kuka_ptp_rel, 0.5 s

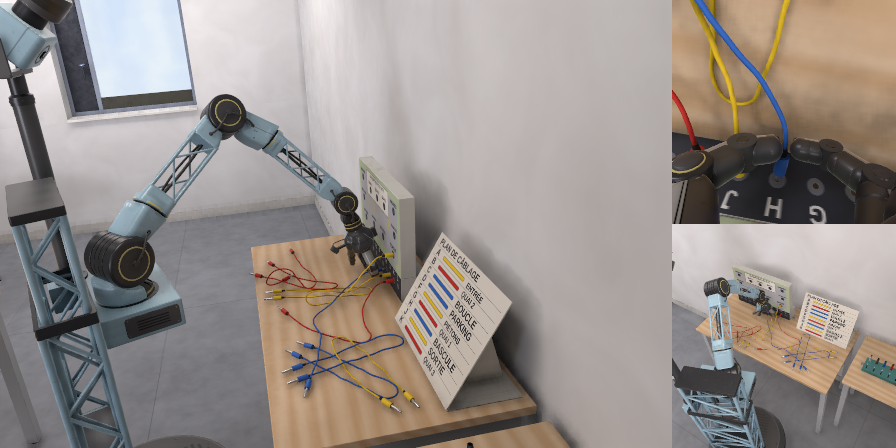R joints -23 49 -31 96 28 28 -95, 830 -30 34, 23 -16 -96, 26 96 -10, 6, tips 0 -14 158, 30 125 157, 0 16 159, -30 124 157. Torso joints 470. Base. Camera -82 -1439 888, 45 81 -37, 86 -51 -7

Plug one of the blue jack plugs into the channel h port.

PTP_REL {A1 1.38, A2 1.36, A3 0.14, A4 -3.35, A5 -0.47, A6 1.82, A7 0.22}
GRIP(0.0)
SET_thumb({thumb_x 0.0, thumb_y 12.2, thumb_z -7.5})
SET_index({index_x 0.0, index_y -13.4, index_z 10.8})
SET_middle({middle_x 0.0, middle_y -17.1, middle_z -9.8})
SET_ring({ring_x 0.0, ring_y -12.4, ring_z 9.6})
SET_base({forward -0.3, left 0.0, turn_left 0.04})
